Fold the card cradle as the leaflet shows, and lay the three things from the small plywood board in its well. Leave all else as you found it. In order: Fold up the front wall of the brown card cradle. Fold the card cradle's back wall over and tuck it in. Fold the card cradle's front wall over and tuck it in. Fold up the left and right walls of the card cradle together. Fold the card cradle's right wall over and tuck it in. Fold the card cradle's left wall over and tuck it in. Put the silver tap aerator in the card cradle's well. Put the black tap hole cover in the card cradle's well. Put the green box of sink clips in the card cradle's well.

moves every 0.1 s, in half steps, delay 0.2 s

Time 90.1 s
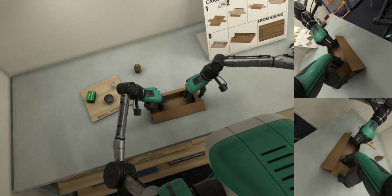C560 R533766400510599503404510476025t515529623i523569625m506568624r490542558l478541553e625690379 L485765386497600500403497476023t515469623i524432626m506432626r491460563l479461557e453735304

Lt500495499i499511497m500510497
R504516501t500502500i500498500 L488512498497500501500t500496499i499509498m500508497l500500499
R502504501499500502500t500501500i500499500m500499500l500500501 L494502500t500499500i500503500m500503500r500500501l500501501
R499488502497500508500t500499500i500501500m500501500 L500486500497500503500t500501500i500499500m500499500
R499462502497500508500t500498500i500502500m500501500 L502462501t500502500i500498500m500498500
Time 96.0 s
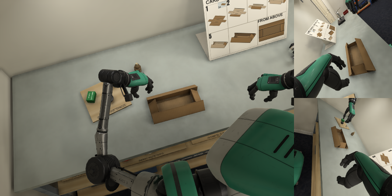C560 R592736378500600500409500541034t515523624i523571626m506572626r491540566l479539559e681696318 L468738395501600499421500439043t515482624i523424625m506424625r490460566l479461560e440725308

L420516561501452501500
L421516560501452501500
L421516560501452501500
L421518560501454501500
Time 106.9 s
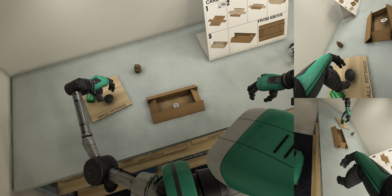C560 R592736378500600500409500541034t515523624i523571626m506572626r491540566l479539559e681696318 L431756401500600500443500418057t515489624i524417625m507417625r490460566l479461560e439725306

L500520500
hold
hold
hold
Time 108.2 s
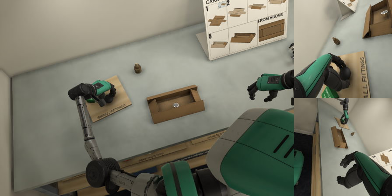C560 R592736378500600500409500541034t515523624i523571626m506572626r491540566l479539559e681696318 L430762401500600500443500418039t515480624i524426626m506427625r490460564l479461558e440727305

L500476500t501487497i499509498m500509498r500500497l501499497
L504456499i499508499
L513442499t500490498r500500497l500500498
L535442496500506500500t500488498l500500498e490482496
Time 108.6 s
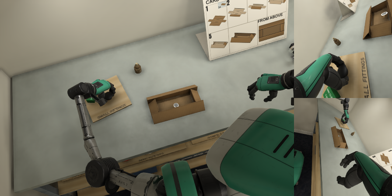C560 R592736378500600500409500541034t515523624i523571626m506572626r491540566l479539559e681696318 L431756401500600500443500418027t516473623i523431625m506432624r490460561l479460555e439726305

L568452491500516500500t500487497i500508498m500507498r500499497l500500498
L593462488500524500500i500508499l500499498
L609468487500526500500
L614470487499526499500t501487497r499499498
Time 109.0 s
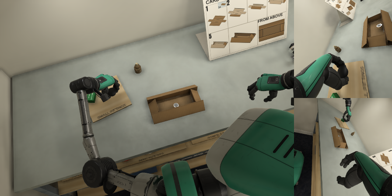C560 R592736378500600500409500541034t515523624i523571626m506572626r491540566l479539559e681696318 L442748399500600500436500423027t515473623i524431625m506432624r490459558l479460552e438724305

L617474487499526499500
L617484487499528499500r500499499l500499499
L617498487500528500500
L617510487500528500500
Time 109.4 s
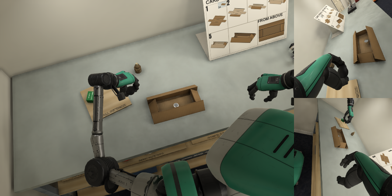C560 R592736378500600500409500541034t515523624i523571626m506572626r491540566l479539559e681696318 L466743396500600500423500436027t515473623i524431625m506432625r490458556l478459551e440726307

L617516487499526499500
L617518487499526499500
L619518488500526497500
L593514491501522499500
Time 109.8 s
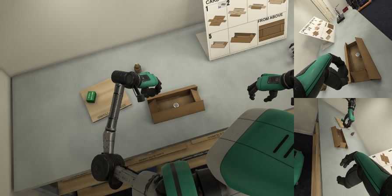C560 R592736378500600500409500541034t515523624i523571626m506572626r491540566l479539559e681696318 L492746393499600500411499454027t515473623i524431625m506432625r490458556l478458551e445730312

L548508494t502486496r499499500
hold
hold
hold
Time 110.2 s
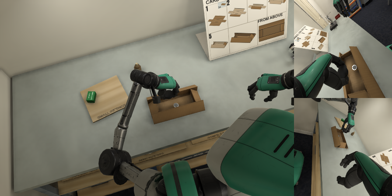C560 R593736378500600500409500541034t515523624i523571626m506572626r491540566l479539559e681696318 L502748392499600500408500461026t516473623i524431626m506432625r490457556l478458551e449733315

hold
hold
L499528501
L497554503
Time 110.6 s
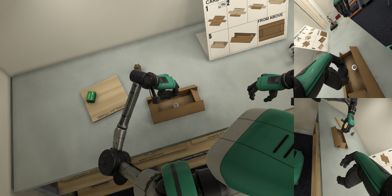C560 R592736378500600500409500541034t515523624i523571626m506572626r491540566l479539559e681696318 L501748392500600500408500461026t516473623i524431626m506432625r490457556l478458551e449733315

L496560504
L494544506
L497540503
L499540501
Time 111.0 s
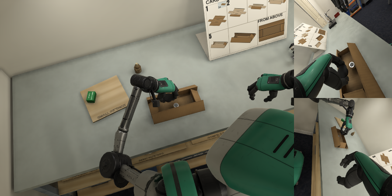C560 R592736378500600500409500541034t515523624i523571626m506572626r491540566l479539559e681696318 L501758393500600500408500460026t516473623i524431626m506432625r490457556l478458551e449736313

L500534500
L500520500
L500510500
hold
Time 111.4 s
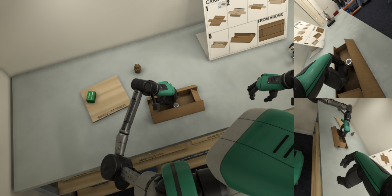C560 R592736378500600500409500541034t515523624i523571626m506572626r491540566l479539559e681696318 L500764393500600500408500461026t516473623i524431626m506432625r490457556l478458551e450738311

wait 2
Lt501493499i499504499m500504499
Lt499500500i500501500m500501500
Lt500501500i500499500m500499500
Lt500501500i500498500m500498500
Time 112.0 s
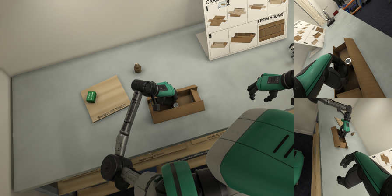C560 R592736378500600500409500541034t515523624i523571626m506572626r491540566l479539559e681696318 L500765393500600500408500460027t516473624i524431626m506432625r490457556l478458551e450738311

Lt500501500i500497500m500497500
Lt500502500i500497500m500497500
Lt500509500i500491500m500492500r500502503l500501503
Lt500510500m500492500r500503504
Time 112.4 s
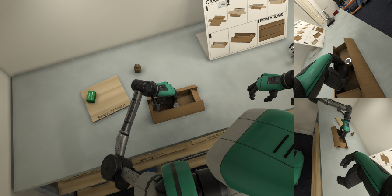C560 R592736378500600500409500541034t515523624i523571626m506572626r491540566l479539559e681696318 L500765393500600500408500460032t516475624i524428626m506429625r490457556l478458551e450738311

Lr500502507l501502506
Lt499504501
Lr500500504l500500503
Ll500500502
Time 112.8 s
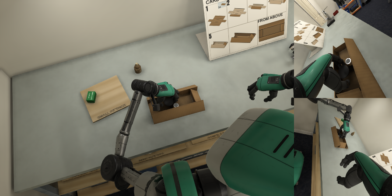C560 R592736378500600500409500541034t515523624i523571626m506572626r491540566l479539559e681696318 L500765393500600500408500460050t515485624i524420626m506421625r490460563l479461557e450738311

L501492499r500500502l500500502
L501480499
L500462500
L499448499
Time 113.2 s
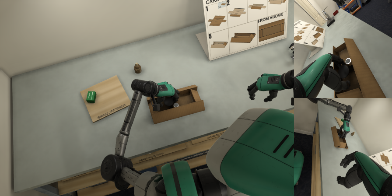C560 R592736378500600500409500541034t515523624i523571626m506572626r491540566l479539559e681696318 L501764393500600500408500460051t515486625i524420626m506420625r490460565l478461559e450738311

L492438500500498500500
L479436502500494500500
L449444506500484500500
L417462510500472500500
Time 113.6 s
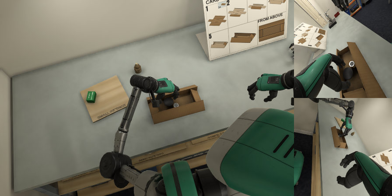C560 R592736378500600500409500541034t515523624i523571626m506572626r491540566l479539559e681696318 L500753393500600500408500460051t515486625i524420626m506420625r490460566l478461559e448734313

L390476512499462499500
L378484512499458499500e464472462
L376484512500456500500
L374484513500456503500
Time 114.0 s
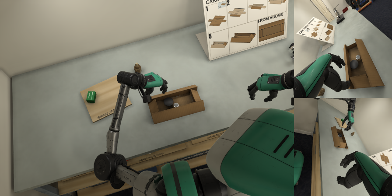C560 R592736378500600500409500541034t515523624i523571626m506572626r491540566l479539559e681696318 L482746395501600500419500442051t515486625i524420626m506420625r490460566l478461559e442729308

L376488515500456503500
L376492515500458500500
L374496513500458500500
L374498513501456501500
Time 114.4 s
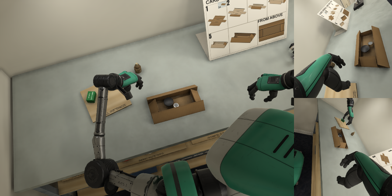C560 R592736378500600500409500541034t515523624i523571626m506572626r491540566l479539559e681696318 L457744399500600500440500420051t515486625i524420626m506420625r490460566l478461559e438725303

L374500513501456501500
L376500515501456501500
L376502515500458503500
L374502516500458503500
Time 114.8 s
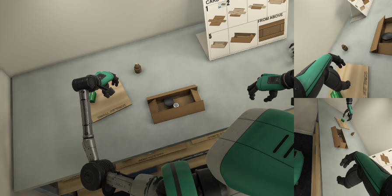C560 R592736378500600500409500541034t515523624i523571626m506572626r491540566l479539559e681696318 L432743402501600500466500406051t515486625i524420626m506420625r490460566l478461559e437722303

L401502512499466501500
L449500506501482501500
hold
L503500500500500503500
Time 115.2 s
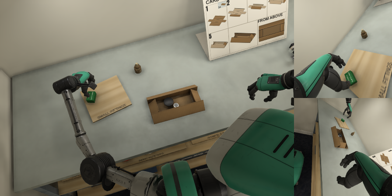C560 R592736378500600500409500541034t515523624i523571626m506572626r491540566l479539559e681696318 L409744405501600499492499400051t515486625i524420626m506420625r490460566l478461559e437718308

hold
hold
L500500500
hold
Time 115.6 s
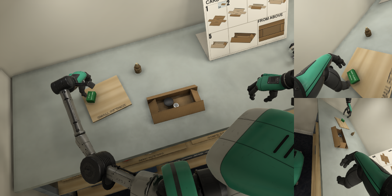C560 R592736378500600500409500541034t515523624i523571626m506572626r491540566l479539559e681696318 L409744405500600500492500400051t515486625i524420626m506420625r490460566l478461559e437718308

L499514499t500506500i500495500m500494501
L497540500500504500500t500509500i500491500m500491501
L497562500500506500500m500492500
L499566501
L500558500
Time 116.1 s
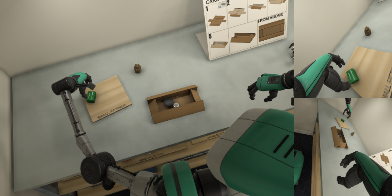C560 R592736378500600500409500541034t515523624i523571626m506572626r491540566l479539559e681696318 L409749405500600500491500400064t515492625i524413626m506414626r490460566l478461559e438720307

L500544500
L500528500
hold
hold
